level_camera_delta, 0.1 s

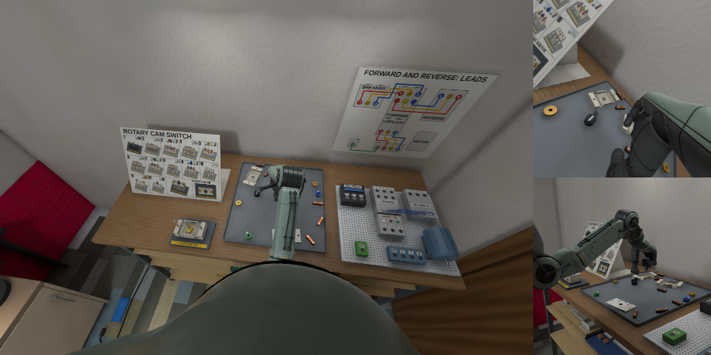R 34 758 522, -1 100 0, -14 0 99, 30, tips 22 23 130, 22 90 133, 7 53 90, -14 48 80. Base. Camera 833, 0 79 61, 100 0 0

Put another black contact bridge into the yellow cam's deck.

R537512517500514499487t500510499i501490498m500500500r500500500
